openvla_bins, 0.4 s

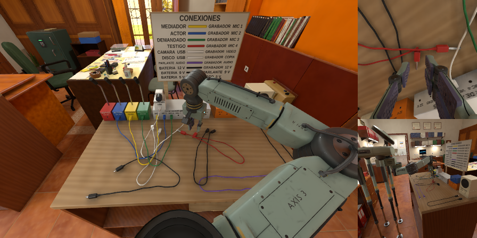R 76 35 610, 11 62 78, -85 -35 40, 28. Base. Head 0 41. Camera 507, 0 -75 -66

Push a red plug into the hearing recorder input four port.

131 132 137 128 130 130 60 128 128 128 128 128
